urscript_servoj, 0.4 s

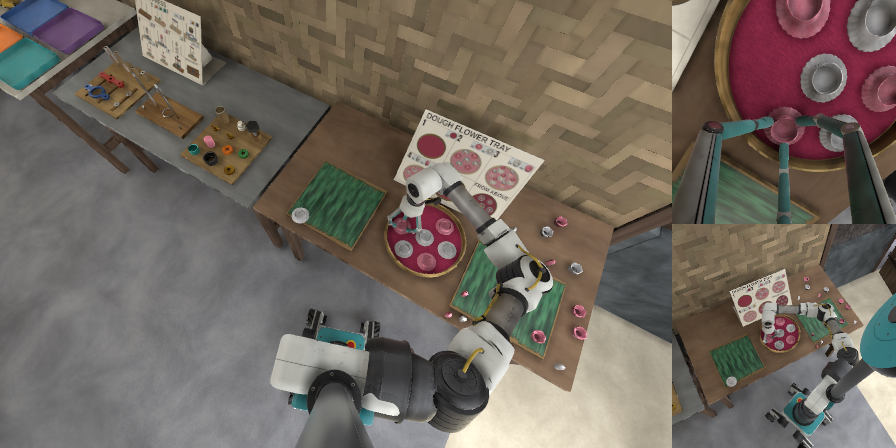R joints 63 39 -69 88 -112 91 55, 544 -154 25, 0 0 -100, -98 20 0, 41, tips 0 -25 199, 23 14 200, -25 14 200. Torso joints 376. Base. Camera 56 4 1077, 38 8 -92, 20 -98 0
servoj([1.1023, 0.6875, -1.2060, 1.5279, -1.9504, 1.5920, 0.9673])
rq_move(196)
set_thumb([0.000, -0.025, 0.199])
set_index([0.023, 0.014, 0.200])
set_middle([-0.025, 0.014, 0.200])
set_torso([0.376])
set_base([0.000, 0.000, 0.0000])

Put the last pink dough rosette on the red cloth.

servoj([1.1513, 0.6761, -1.1889, 1.5598, -1.9190, 1.6582, 1.0026])
rq_move(171)
set_thumb([0.000, -0.036, 0.199])
set_index([0.032, 0.018, 0.200])
set_middle([-0.032, 0.019, 0.200])
set_base([0.000, 0.000, -0.0001])
